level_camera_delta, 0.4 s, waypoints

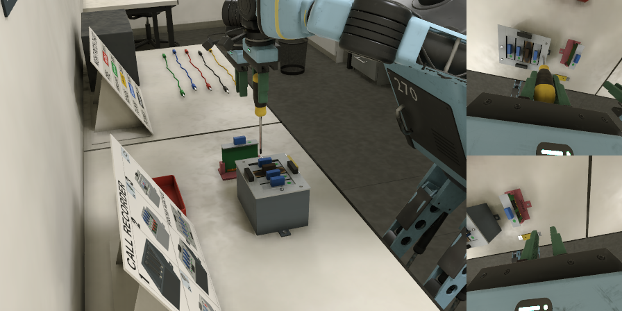R 5 502 1297, 1 100 0, -26 0 97, 24. L 46 431 1080, 0 100 0, -26 0 97, 29. Base. Camera 702, -2 48 88, 100 4 0

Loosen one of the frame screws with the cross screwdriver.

R500500500500500500500 L500502500499500500471 B499500500
